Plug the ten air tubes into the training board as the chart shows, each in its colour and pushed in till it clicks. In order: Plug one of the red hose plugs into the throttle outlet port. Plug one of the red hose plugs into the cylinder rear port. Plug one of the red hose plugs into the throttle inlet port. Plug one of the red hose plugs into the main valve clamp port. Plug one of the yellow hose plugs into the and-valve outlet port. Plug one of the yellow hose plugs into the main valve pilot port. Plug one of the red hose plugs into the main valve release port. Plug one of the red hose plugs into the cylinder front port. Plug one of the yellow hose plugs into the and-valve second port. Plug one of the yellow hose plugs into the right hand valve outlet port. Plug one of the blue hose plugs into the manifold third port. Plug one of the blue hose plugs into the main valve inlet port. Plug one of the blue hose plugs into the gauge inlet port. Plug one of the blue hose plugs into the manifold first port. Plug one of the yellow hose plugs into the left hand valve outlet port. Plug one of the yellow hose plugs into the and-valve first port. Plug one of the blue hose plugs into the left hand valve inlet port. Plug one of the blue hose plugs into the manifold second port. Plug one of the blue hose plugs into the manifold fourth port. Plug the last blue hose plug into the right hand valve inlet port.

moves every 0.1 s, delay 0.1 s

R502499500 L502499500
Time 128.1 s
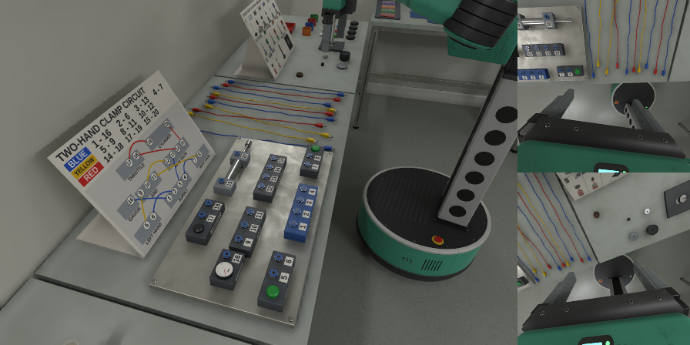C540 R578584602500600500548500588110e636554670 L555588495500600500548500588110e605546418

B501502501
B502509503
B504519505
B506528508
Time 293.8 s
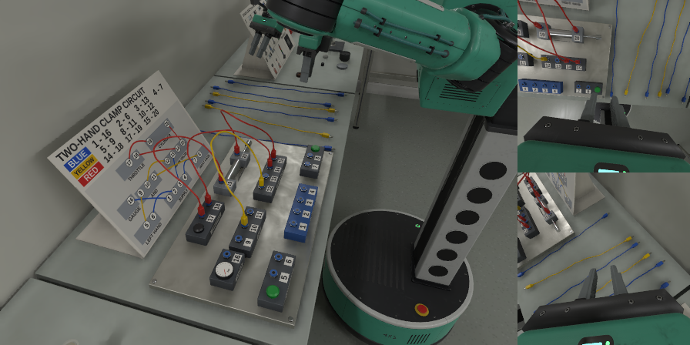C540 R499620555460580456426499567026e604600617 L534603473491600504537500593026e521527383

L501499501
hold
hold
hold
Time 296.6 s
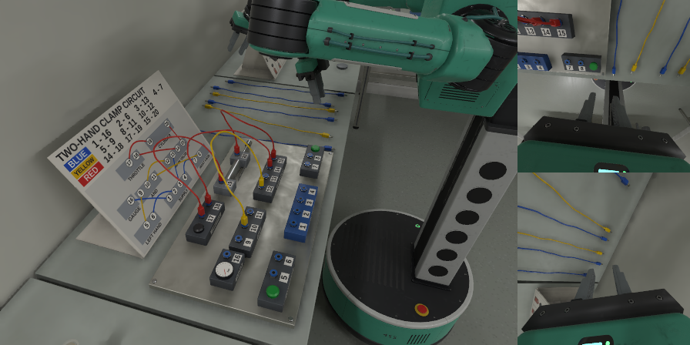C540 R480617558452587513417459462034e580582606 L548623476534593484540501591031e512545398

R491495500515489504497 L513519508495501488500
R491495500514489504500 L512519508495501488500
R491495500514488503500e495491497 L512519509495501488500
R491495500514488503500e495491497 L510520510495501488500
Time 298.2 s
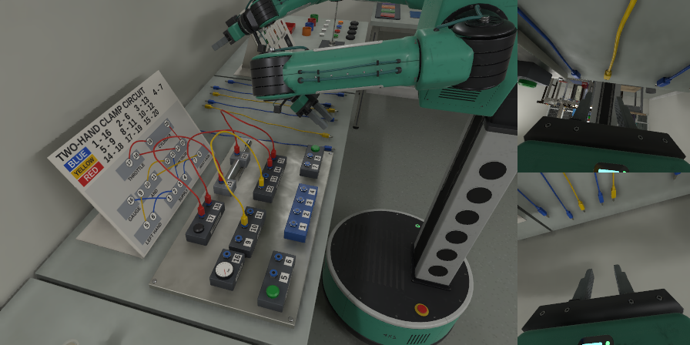C540 R466612558425559530463500407039e576573604 L560655497573558465543500590043e513582432

R501499499 L501499499
hold
hold
hold
hold
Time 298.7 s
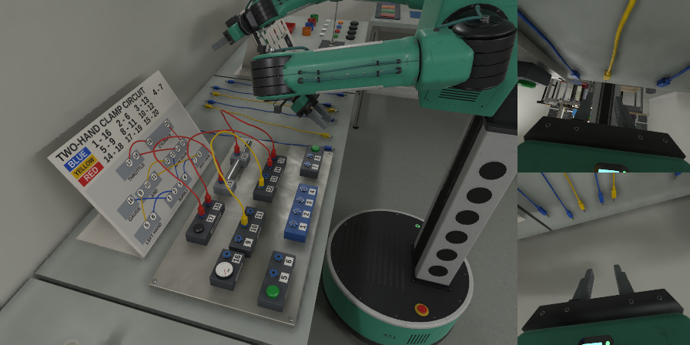C540 R466612558425559530463500407039e576573604 L560655497573559465543500590040e513582432

hold
R501499500
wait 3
L501501499500500500483
L501504498
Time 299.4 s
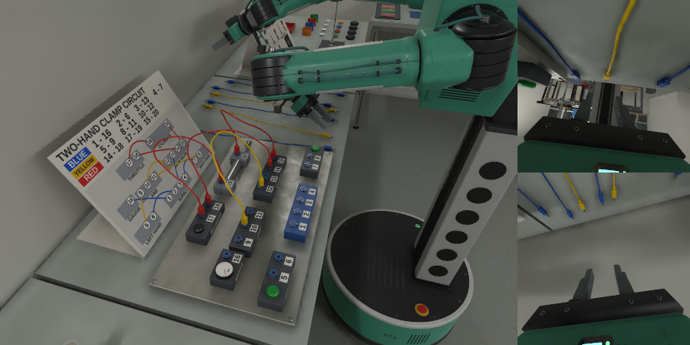C540 R466612558425559530463500407039e576573604 L560655497573559465543500590036e513582432

L502507498
L502509498
L502511499
L501512499501501500500
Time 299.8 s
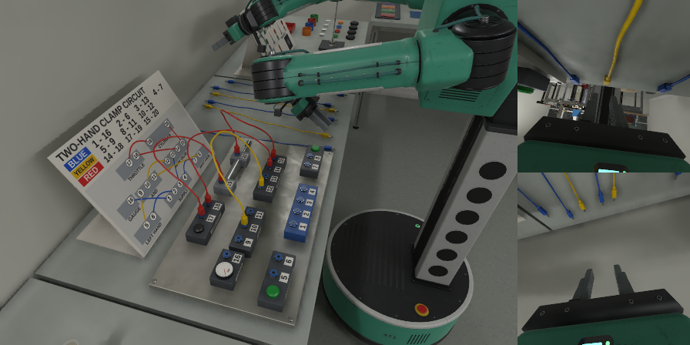C540 R466612558425559530463500407039e576573604 L561659496573559465543500590023e513585433

L501511499
L501511499
L501510499
L501508500
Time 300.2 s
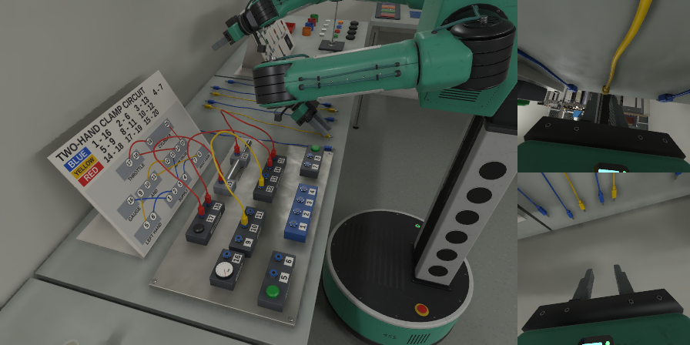C540 R466612558425559530463500407039e576573604 L561664496573559464544500590023e514588433

L500505500
L501503499
L501502499
hold
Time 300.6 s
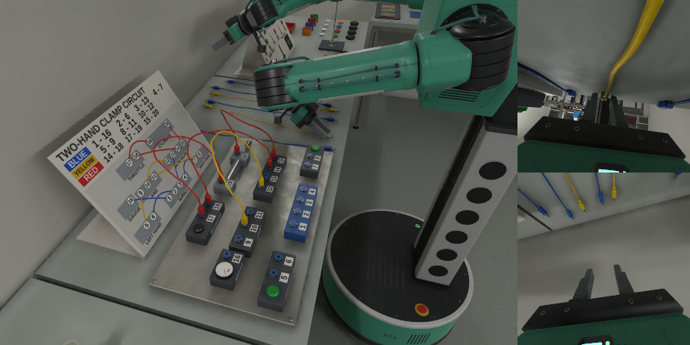C540 R466612558425559530463500407039e576573604 L561666496573559465544500590023e514589434

hold
hold
L501499499500500500477
hold
hold
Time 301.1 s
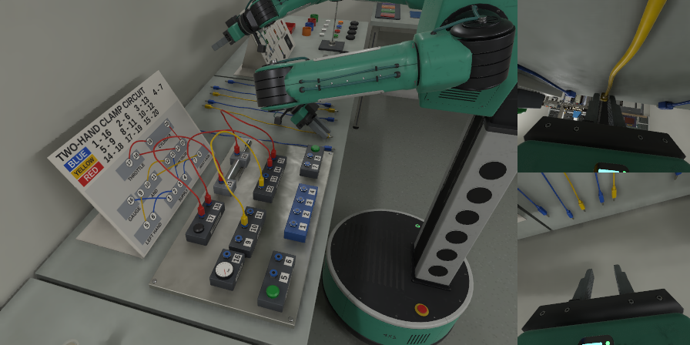C540 R466612558425559530463500407039e576573604 L561666497573559465544500590012e515589434

hold
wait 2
L501492499501499502500e497491499
L502484498502499505500
L503479496504500509500
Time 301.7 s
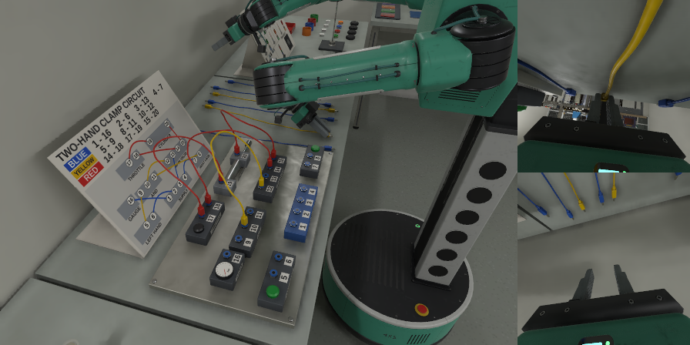C540 R466612558425559530463500407039e576573604 L561663496571562466543500590012e513586433

L504480495506500511500
L504483496506500512500
L503488496506499513500
L502491496506499513500
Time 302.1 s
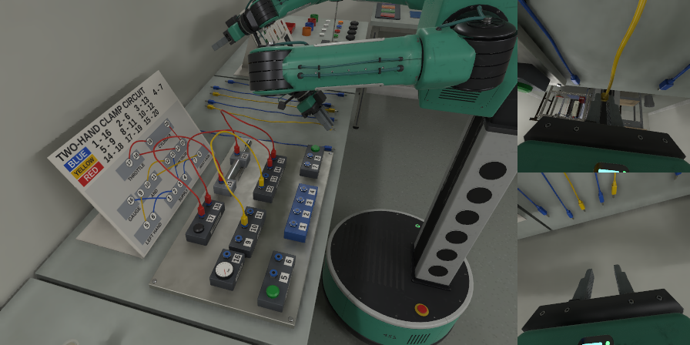C540 R466612558425559530463500407039e576573604 L562656495559576472543500590012e511575428

R501500499500500500505 L502492496507500513500
R501506495 L502493496506500513500e498476496
R501515492500501501500 L502493496506500513500e499476498
R501526488500502501500 L501494496506499513500e499477497
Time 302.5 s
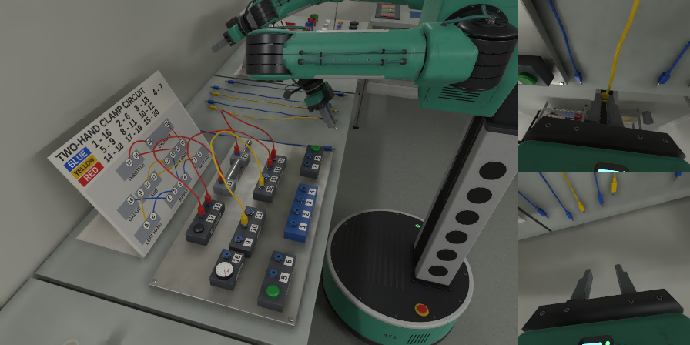C540 R466615556425559530463500407044e575575603 L563653493544588479543500590012e510565426

R500534486500502500500 L501495496507499513500
R500537485500502500500 L501495496506500513500
R501539485500502500500 L501496496506500513500
R501538485500503500500 L501496497506500514500
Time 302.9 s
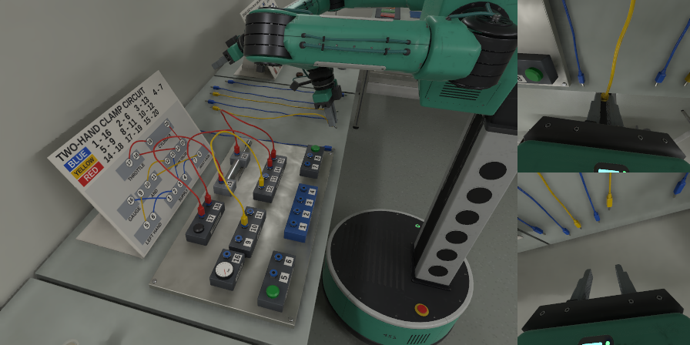C540 R465630551426559532460500408044e572583597 L563652492526596488542500591012e510557426

R501538484 L501497497506499514500
R502538484500502500500 L500497496506499513500
R502537485500502500500 L499497496506500512500e503485505
R501530487500502500500 L500498496505500511500
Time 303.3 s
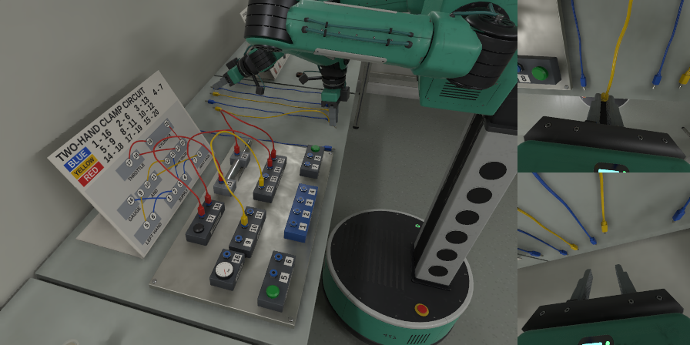C540 R466647545427559535457500410044e569592590 L563651491508600497541500591012e511550428

R501521490 L501499498504500508500
R501510495500501501500 L501500499502500504500
hold
hold
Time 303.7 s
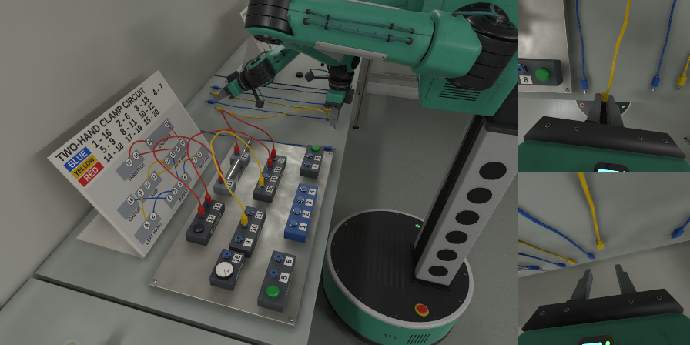C540 R466653542427559536455499411044e568596587 L563651490500600500541500591012e511548430

hold
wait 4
R500501500500501500479
R499504500
R499508500500502499500
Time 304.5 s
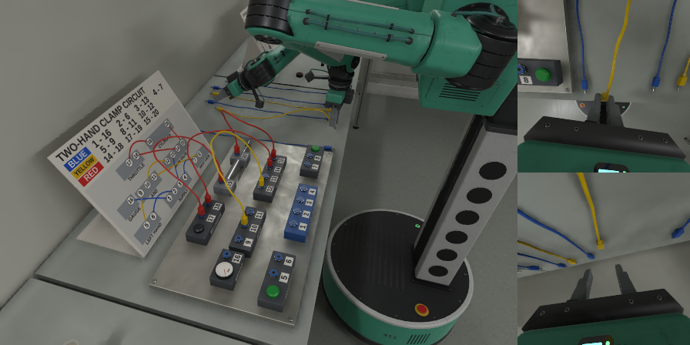C540 R465653542428559536455499411031e568597586 L563651490500600500541500591012e511548429

R499510500
R499512499500502500500
R500514499
R501514499
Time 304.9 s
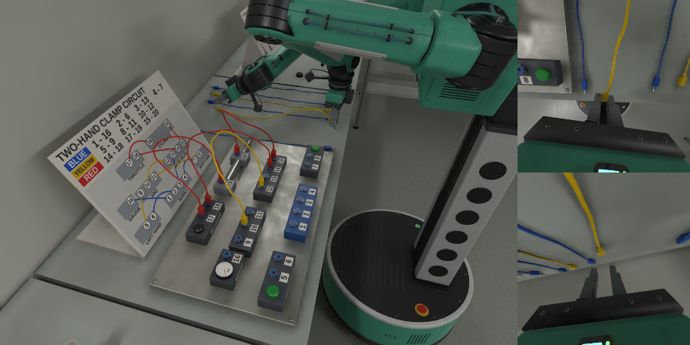C540 R465658542429559538452500412023e567600583 L563651490500600500541500591012e511548429

R501513500e497504494
R501510499
R500508499
R501506500
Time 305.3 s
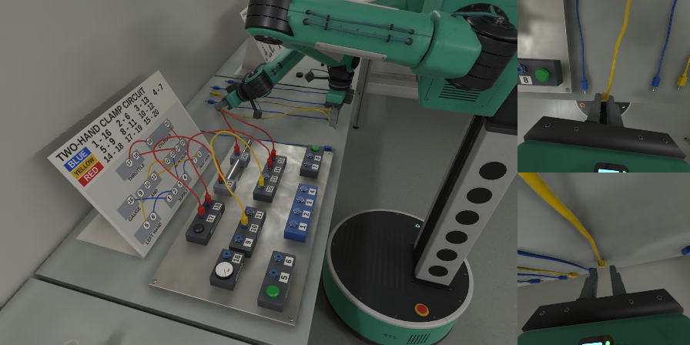C540 R465664542429559538452500412023e567601582 L563651490500600500541500591012e511548429

R501504500
hold
hold
hold
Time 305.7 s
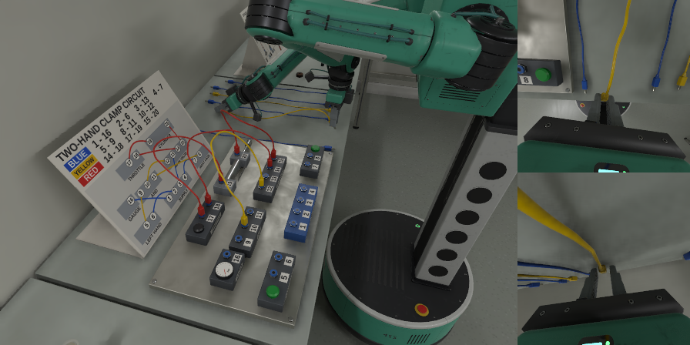C540 R464665542429559538452500412023e567602582 L563651490500600500541500591012e511548429

R501499500501500500477
hold
R501499500500500500500
hold
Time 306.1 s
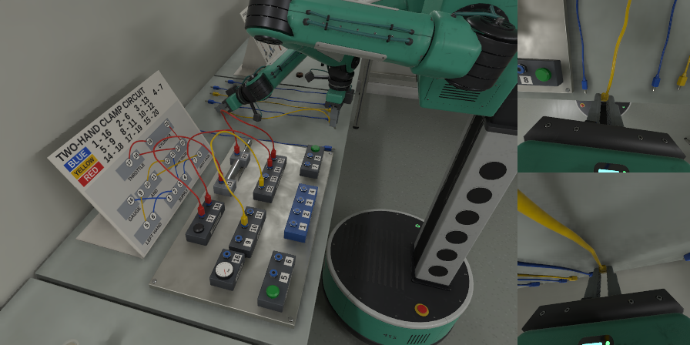C540 R464665542429559539452500412012e567602581 L563651490500600500541500591012e511548429

hold
R501499499
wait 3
R505490498499501500500
R510480497498503501500
R514468496495506502500
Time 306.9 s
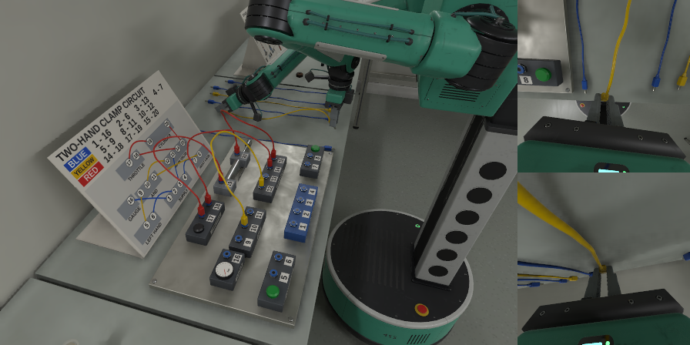C540 R466663542429559539451499413012e568601583 L562651490501600500541500591012e511548429

R517462495492508503500 L501498500
R518460496489511503500 L497495499501500502500
R517462498488513504500 L491492498501500503500
R515463500487514504500 L484487497502501504500
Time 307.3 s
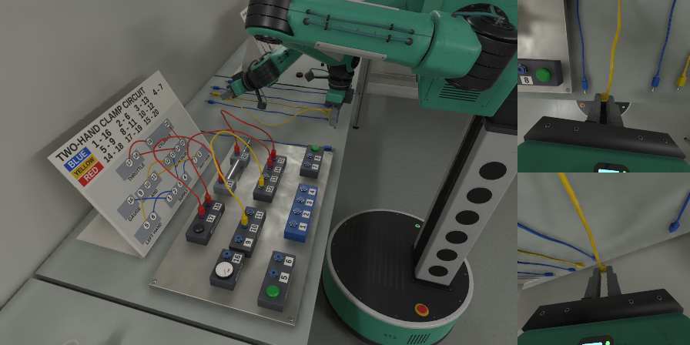C540 R472648540432562540441486420012e569598588 L561650490499600501541500591012e511547428

R514464500487514505500 L480484497503502504500
R514466501487514505500 L478482497503502505500e502481481
R514468502487514504500 L478483497503501505500e503482483
R514469503487514504500 L477483498503501506500
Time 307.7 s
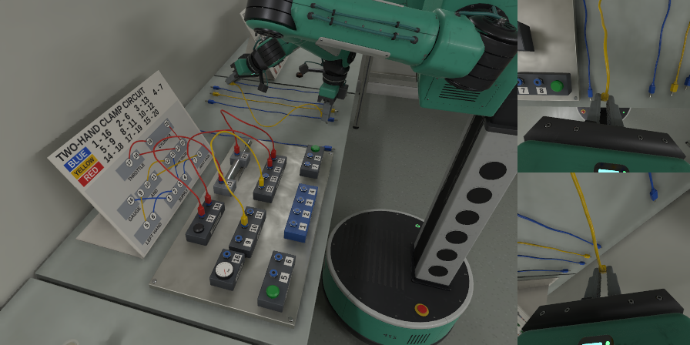C540 R478634540436565541428468438012e571596591 L553643489493600505544499590012e512539421

R514471503487514504500 L477484498503501506500
R514473503487515505500 L478484498502502505500
R514475504487514505500 L478483499502502505500
R513478504488514504500 L478482499503502505500
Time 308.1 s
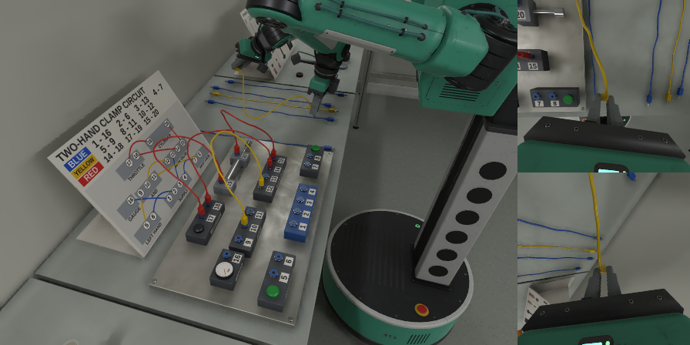C540 R484622542440569541420453461012e573596593 L543637488486599509546499589012e513534413

R513482504487514504500 L478481498503501506500
R513486501487514504500 L479481497503501506500
R514489501487514505500 L479482498503502505500e506488483
R514491501487514505500e504507501 L479482498503502505500
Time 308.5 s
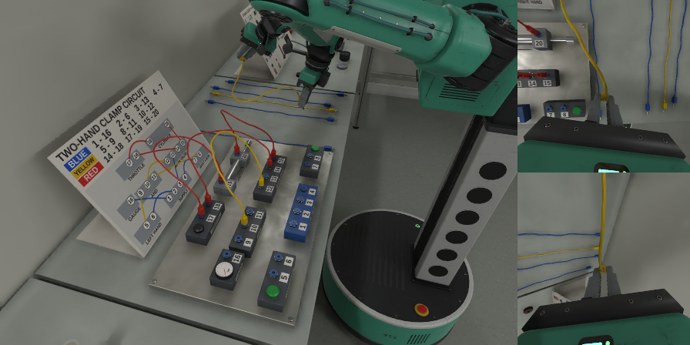C540 R489616543444573539418444487012e574599593 L534629488478597513548499588012e516529405

R514493501487514504500 L478481497503501505500
R513494501487514504500 L478482497503501506500
R512495500487513504500 L478482497503502506500
R512496500488513505500 L478482497503502505500
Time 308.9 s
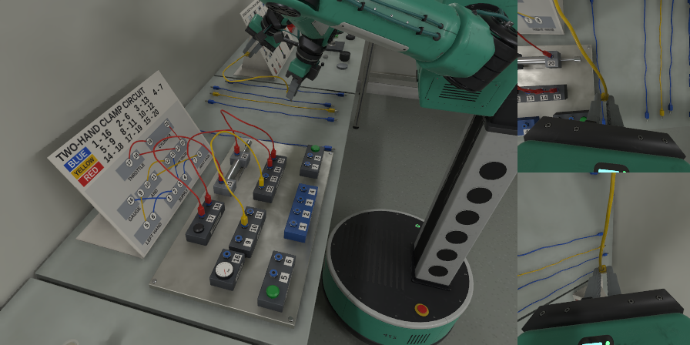C540 R494613543447577536422439515012e576603594 L524622487472594518550498587012e518525397

R513495500488514505500 L477481497503501505500
R513496500487514504500 L478482497502501505500e506493485
R513495500487514504500 L479482497502501506500e506493487
R513496500487514504500 L479482498503502506500e506495486
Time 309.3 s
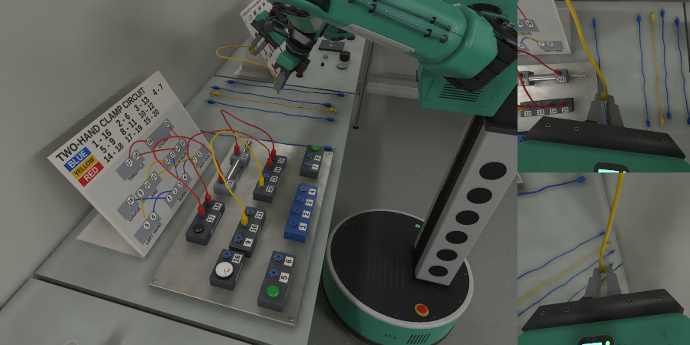C540 R499612544448580531432439541012e579608593 L514615485466591522552499586012e521523390

R513495499487514505500e506506502 L479482499503502505500
R513495499487513505500e506495509 L478481498503501505500
R513495500487513504500e505488515 L478481498503501505500
R512496500487514504500e505486516 L478482498503502506500
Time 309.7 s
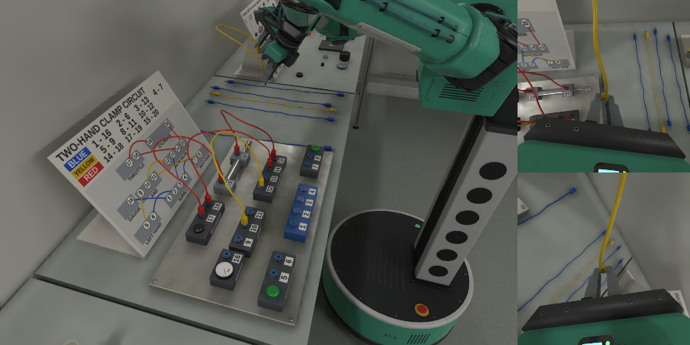C540 R504610543448581527446445564012e581608596 L505607485460587527554499584012e523521384

R511496500487514504500e506486516 L478482497503502506500
R512496500487513505500e508485516 L477481497503501505500
R513496500487513505500e509485517 L479482497503501505500
R513496499486514504500e508484516 L484485498502501504500
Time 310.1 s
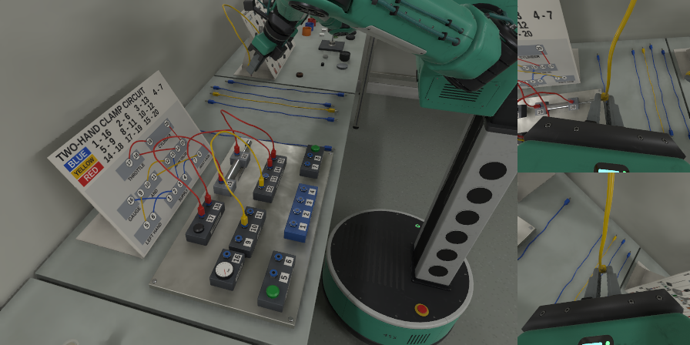C540 R509609543448582521464456582012e584601603 L495600484454583531556499583012e526521379

R512496499486514504500e508491512 L489489498502501503500
R511497500487513504500 L494493499
R510498499487513504500 L498497500500500501500
R511498499487514505500
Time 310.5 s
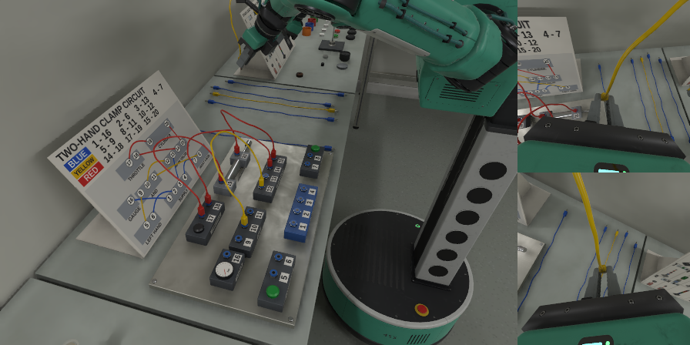C540 R513608543446583516484472595012e588601606 L491596483452581534557500582012e527521377

R511498500487514505500
R511498500487514505500
R510498499487513504500
R508499498490511503500
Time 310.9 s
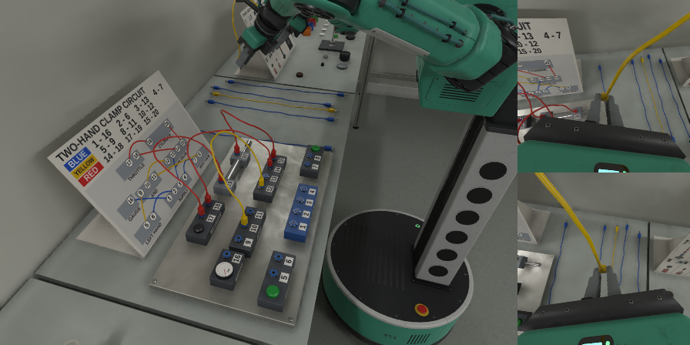C540 R517607543444582511505490599012e592607606 L491596483451581533556500583012e526521378

R506499499493508503500
R504499499496504502500
hold
hold
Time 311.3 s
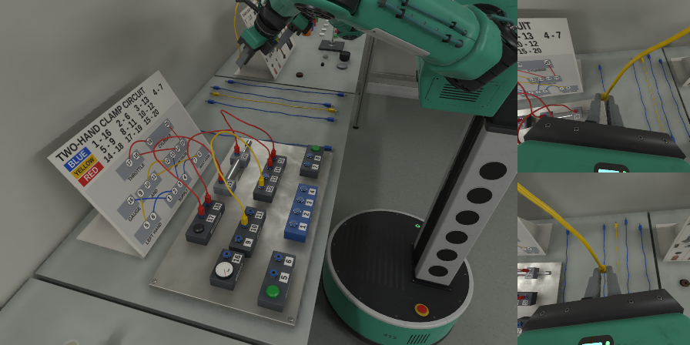C540 R519607543442581509515500599012e594609605 L491596483451581533556500583012e526521378

hold
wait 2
B497505500
B492513500
B486523500
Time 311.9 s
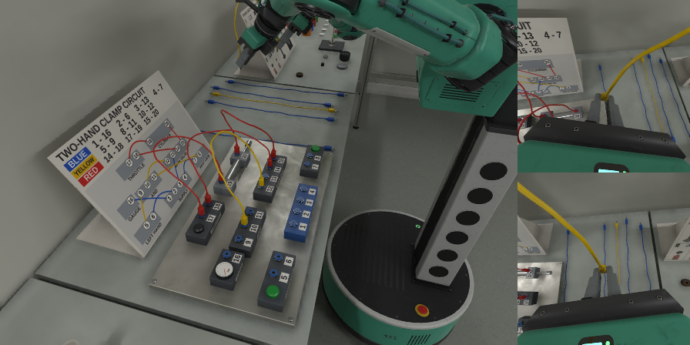C540 R519608541442581508515500599012e594609603 L491597482451581533556501583012e527520375

B481532500
L502498495 B476540499
B472547499
B469553499
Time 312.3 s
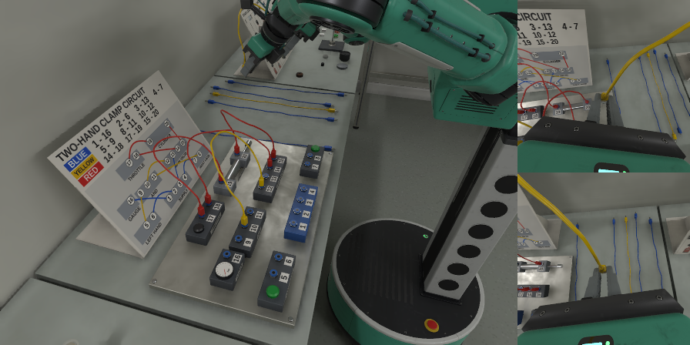C540 R524607523442581509515500599012e599609585 L496596463451581533557500582012e532520357

B466557500
B464559500
B464560500
B465559499
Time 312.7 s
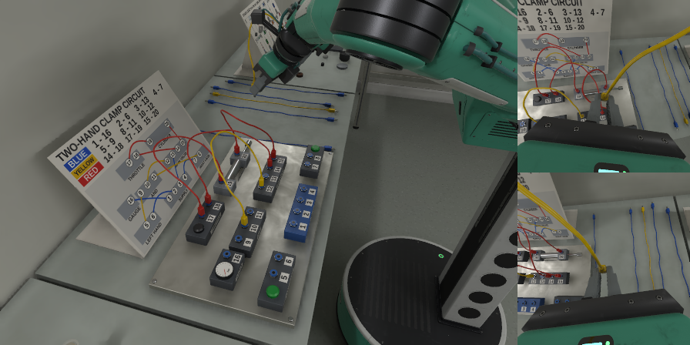C540 R531607495442581509515500599012e606609558 L503596435451581533557500582012e538520330

B466557499
B468553500
B472547500
B476540500
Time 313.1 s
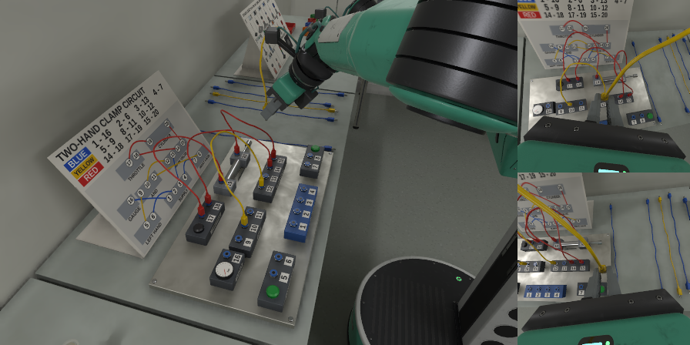C540 R537607470442581509515500599012e612609533 L508596410451581534557500582012e544521305

B481532499
B486523500
B492514500
hold
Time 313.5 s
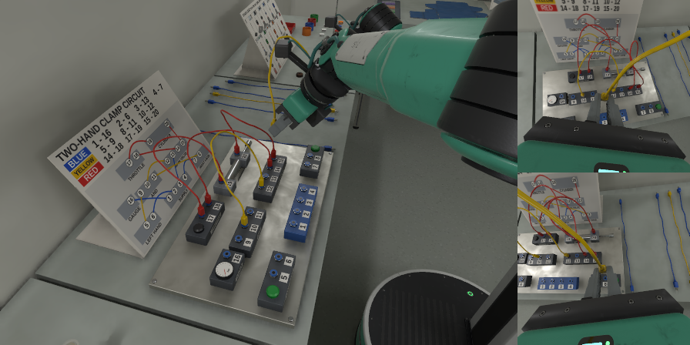C540 R540607458442581509515500599012e615609521 L511596398451581534557500582012e546521293

hold
hold
hold
hold
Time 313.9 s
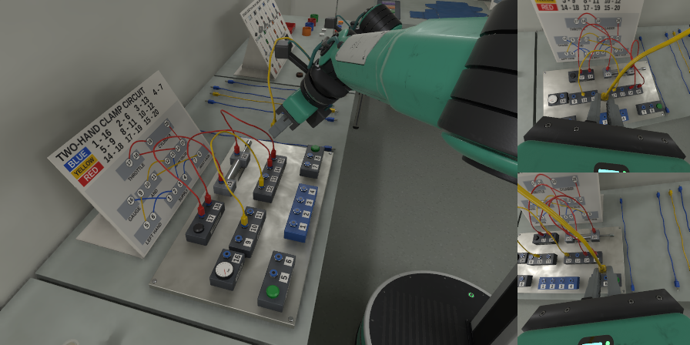C540 R540607459442581509515500599012e615609521 L511596399451581533557500582012e547520293

hold
hold
hold
hold
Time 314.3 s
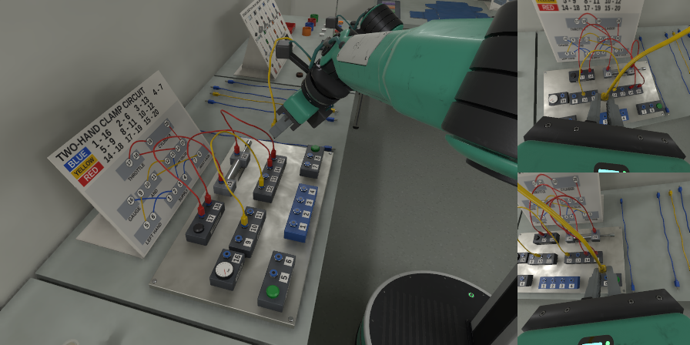C540 R540607458442581509515500599012e615609521 L511596399451581533557500582012e547520293

hold
R502503499 L500507498
R502507498 L499517496500499500500
R502513497500501500500 L496530495
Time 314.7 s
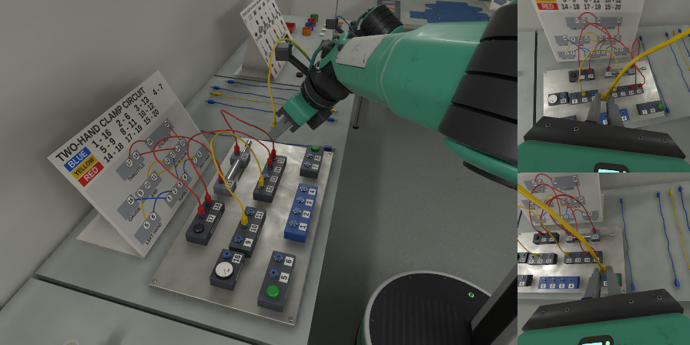C540 R540609458442581509515500599012e615610521 L511600398451581533556500583012e546522293

R502517497 L493537496500498500500e488520506
R502519498500501500500 L491541497500498500500e487522509
R502519498500501500500 L491541498500498500500e487523510
R502519497500501500500 L491541501500498500500e486531509
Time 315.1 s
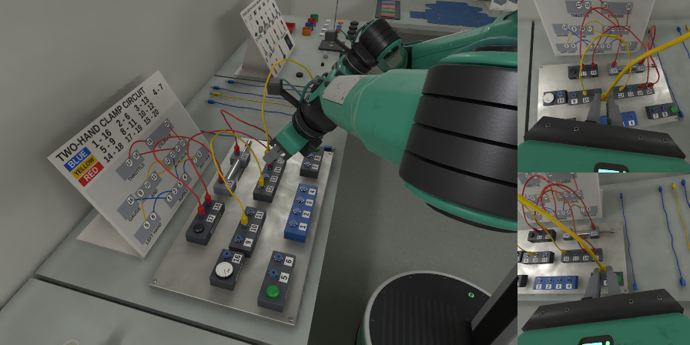C540 R540616457442581510517500599012e618614520 L507616397451581532554500584012e541531296

R502518496500502501500 L490541502500498500500e486540507
R502519496 L487541503
R501519496 L484539503
R501518496500501500500 L485538503
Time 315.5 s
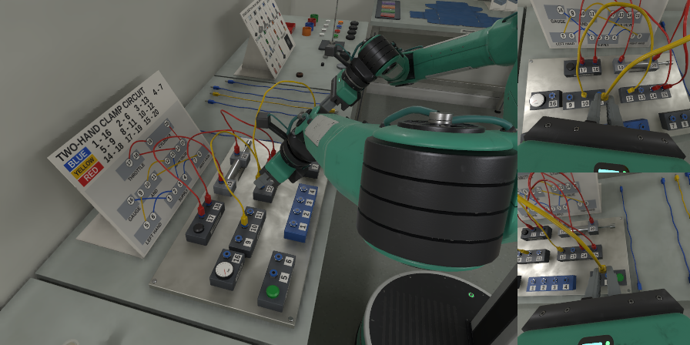C540 R541625456442581511519500598012e621618519 L501634398450581531553500585012e536546299

R502518496 L488537502e492526513
R502514497500501500500 L493531502e494521511
R501510498 L498523501e496516508
R501505499 L501513500
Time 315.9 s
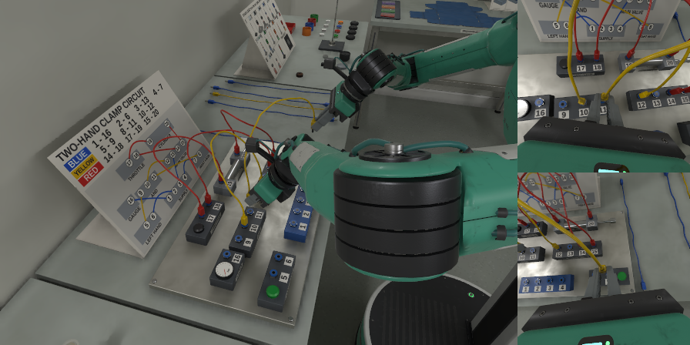C540 R541631454442581512520500598012e623621518 L497647399450581531553500585012e533555303

L501503500
hold
hold
hold
